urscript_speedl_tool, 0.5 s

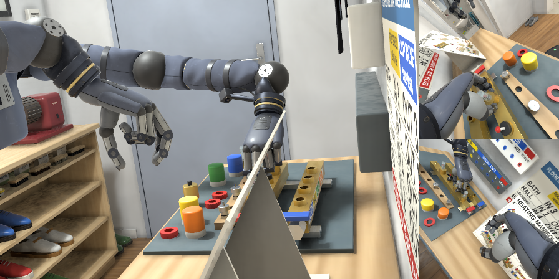R -138 185 791, 0 100 1, 100 -1 8, 40, tips 15 19 124, 24 74 125, 7 74 125, -10 40 66, -22 39 59. L 60 320 1016, 0 100 0, 39 0 92, 24, tips 17 -28 124, 24 -66 125, 6 -67 125, -10 -43 56, -22 -42 51. Base. Camera 399, -3 21 98, 99 14 0

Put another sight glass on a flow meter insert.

speedl(in_tool([0.000, 0.000, 0.000, 0.00, 0.00, 0.00]), a=5) # right
rq_move(148) # right
set_thumb([0.000, 0.000, 0.000]) # right
set_index([0.000, 0.000, 0.000]) # right
set_middle([0.000, 0.000, 0.000]) # right
set_ring([0.000, 0.000, 0.000]) # right
set_little([0.000, 0.000, 0.000]) # right
speedl(in_tool([0.001, -0.002, -0.001, 0.01, 0.00, 0.12]), a=5) # left
rq_move(231) # left
set_thumb([0.000, 0.000, 0.000]) # left
set_index([0.000, 0.000, 0.000]) # left
set_middle([0.000, 0.000, 0.000]) # left
set_ring([0.000, 0.000, 0.000]) # left
set_little([0.000, 0.000, 0.000]) # left
set_base([0.000, 0.000, 0.000])
